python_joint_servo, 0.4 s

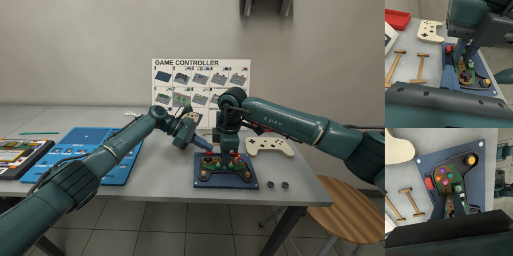R joints 78 25 -78 82 -101 95 -32, 518 -105 40, 0 0 -100, -100 4 0, 19. L joints 63 6 -51 44 107 -79 -82, 562 -58 47, -20 -85 -48, -97 24 -1, 0. Torso joints 253. Base. Head 0 36. Camera 116 0 448, 81 0 -58, 0 -100 0
right.servo_j([1.369, 0.431, -1.368, 1.431, -1.768, 1.666, -0.561])
right.gripper.move(0.019)
left.servo_j([1.102, 0.104, -0.898, 0.765, 1.860, -1.370, -1.426])
left.gripper.move(0.000)
torso.move(0.253)
base.move(0.000, 0.000, 0.000)
head.move(-0.001, 0.620)

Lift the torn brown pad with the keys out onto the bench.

right.servo_j([1.374, 0.429, -1.366, 1.427, -1.766, 1.670, -0.563])
right.gripper.move(0.014)
left.servo_j([1.100, 0.101, -0.906, 0.755, 1.850, -1.369, -1.429])
